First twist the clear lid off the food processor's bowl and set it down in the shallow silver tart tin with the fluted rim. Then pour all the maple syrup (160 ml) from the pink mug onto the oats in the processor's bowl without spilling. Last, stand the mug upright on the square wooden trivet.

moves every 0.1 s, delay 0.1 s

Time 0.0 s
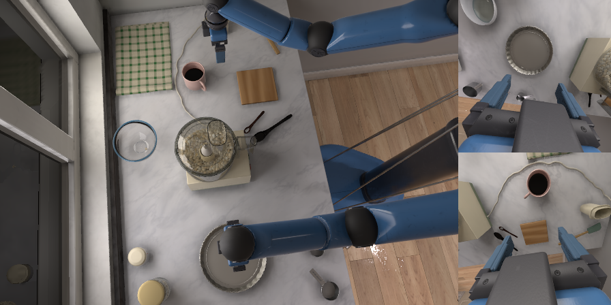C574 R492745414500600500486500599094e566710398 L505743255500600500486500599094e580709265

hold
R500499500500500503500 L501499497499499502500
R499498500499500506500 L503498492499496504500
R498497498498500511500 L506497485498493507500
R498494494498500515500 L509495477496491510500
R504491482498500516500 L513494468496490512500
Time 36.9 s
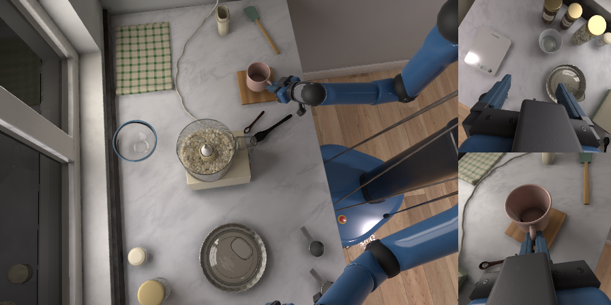C574 R539793403449571549570501572010e648758383 L527742202464591479450500587094e603737246

hold
hold
hold
R500505500
R500512500
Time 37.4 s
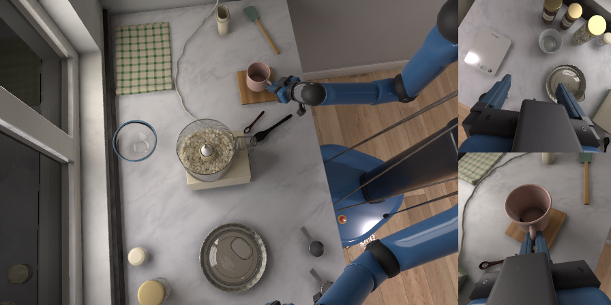C574 R539793403449571549570501572010e648758383 L527742202464591479450500587094e603737246

R501513500
R501511500
R501506500
R501501500
hold
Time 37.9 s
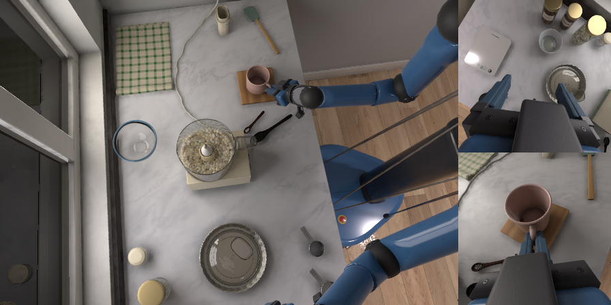C574 R539799403449570549570501572010e649758383 L527742202464591479450500587094e603737246

hold
hold
hold
R500500500
hold
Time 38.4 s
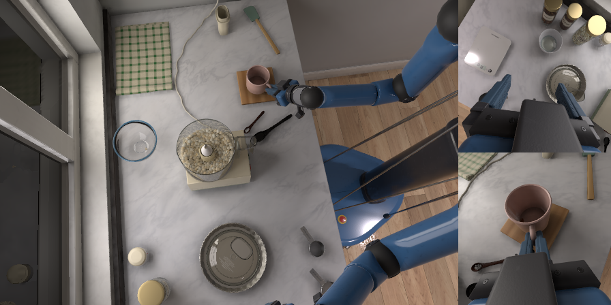C574 R539799403449570549570501572010e649758383 L527742202464591479450500587094e603737246

hold
R499500500499500499523
hold
hold
hold
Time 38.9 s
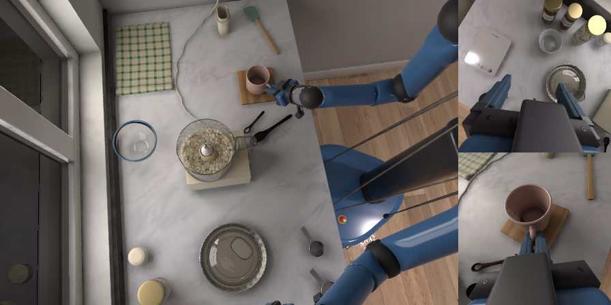C574 R539799403449571549570500572010e648758383 L527742202463591479450500587094e603737246

hold
hold
R501499500500500501523
R505496496
R510492491500500500540
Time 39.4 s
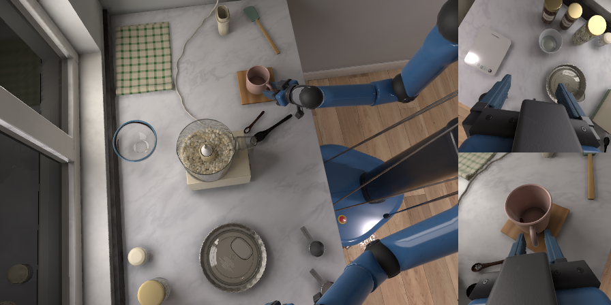C574 R539799403449571549570501572047e648758383 L527742202464591479450500587094e603737246

R516484485500500499538
R520475481
R519468482
R517464485
R513467488500500500500
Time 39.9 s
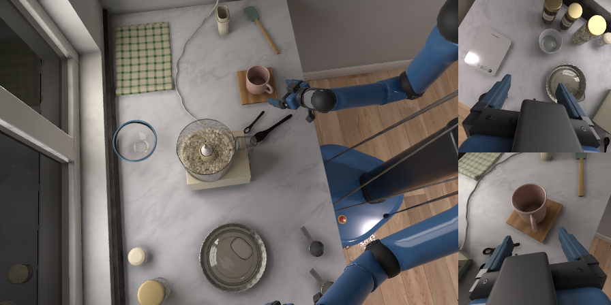C574 R547788395449571549570501572094e654757386 L527742202464591479450500587094e603737246

R509474492
R505484496
hold
R500499500
hold
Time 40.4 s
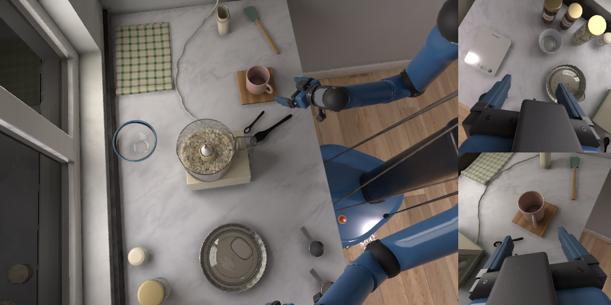C574 R552776391449571549569501572094e654757387 L527742202464591479450500587094e603737246

hold
hold
hold
hold
hold
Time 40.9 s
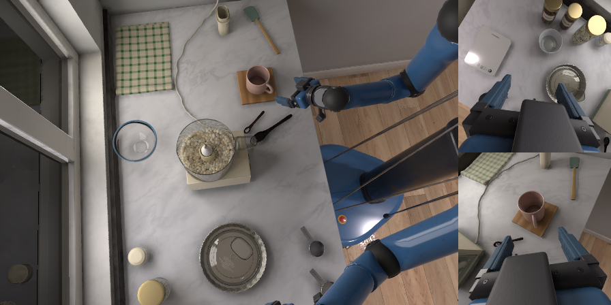C574 R552776391449571549570500572094e654757387 L527742202464591479450500587094e603737246

hold
hold
hold
hold
hold
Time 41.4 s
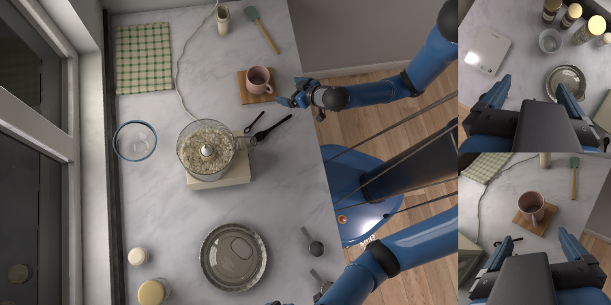C574 R552777391449571549570501572094e654757387 L527742202464591479450500587094e603737246

hold
hold
hold
hold
hold
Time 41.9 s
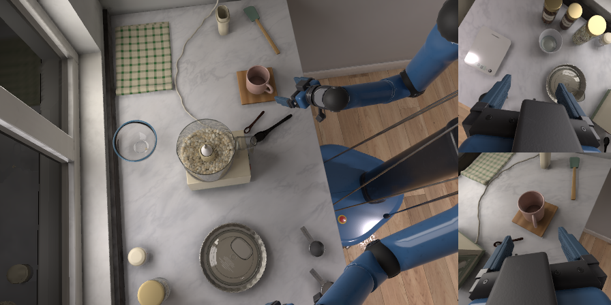C574 R552777391449571549570501572094e654757387 L527742202464591479450500587094e603737246

done
